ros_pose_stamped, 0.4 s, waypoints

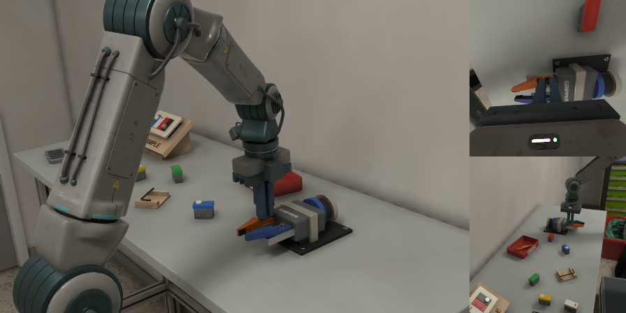R 525 97 73, 1 0 -100, 99 -11 1, 7. Camera -205 -649 550, 63 71 -33, 73 -68 -7
pose: {position: {x: 0.5252, y: 0.0971, z: 0.0731}, orientation: {x: 0.743, y: 0.669, z: 0.005, w: 0.003}}
gripper: {position: 0.0072}

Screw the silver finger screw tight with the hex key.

pose: {position: {x: 0.5251, y: 0.0970, z: 0.0713}, orientation: {x: 0.968, y: 0.251, z: 0.003, w: 0.000}}
gripper: {position: 0.0003}
